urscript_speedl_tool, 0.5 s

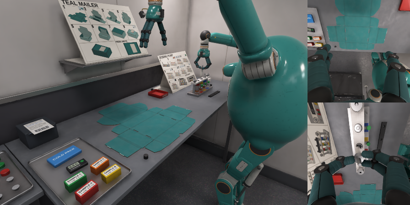R 362 286 1352, 1 100 1, 78 0 -62, 12, tips 0 -16 129, 12 14 131, -12 12 131. L 5 64 841, -1 100 0, 63 1 78, 126, tips 0 75 145, 12 -74 147, -12 -74 147. Base. Camera 461, 0 38 92, 100 0 0

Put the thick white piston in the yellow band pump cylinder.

speedl(in_tool([-0.002, 0.004, 0.051, -0.13, -0.02, 0.00]), a=5) # right
rq_move(255) # right
set_thumb([0.000, 0.000, 0.000]) # right
set_index([0.000, 0.000, 0.000]) # right
set_middle([0.000, 0.000, 0.000]) # right
speedl(in_tool([0.000, 0.000, 0.000, 0.00, 0.00, 0.00]), a=5) # left
rq_move(0) # left
set_thumb([0.000, 0.000, 0.000]) # left
set_index([0.000, 0.000, 0.000]) # left
set_middle([0.000, 0.000, 0.000]) # left
set_base([0.000, 0.000, 0.000])
